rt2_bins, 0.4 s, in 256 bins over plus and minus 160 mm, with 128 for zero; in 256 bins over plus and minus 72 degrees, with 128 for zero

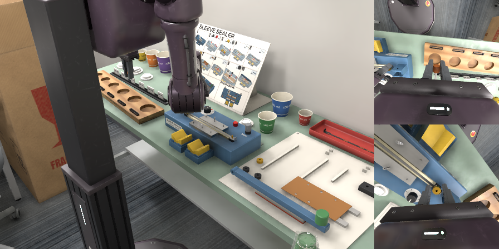R 335 71 83, 0 0 -100, -69 73 0, 29. L 248 295 190, 0 0 -100, 5 100 0, 17. Base. Camera -479 -870 779, 56 65 -52, 73 -68 -6

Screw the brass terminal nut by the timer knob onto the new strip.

0 130 127 128 128 128 168 188 128 128 128 128 128 128 255 128 128 128
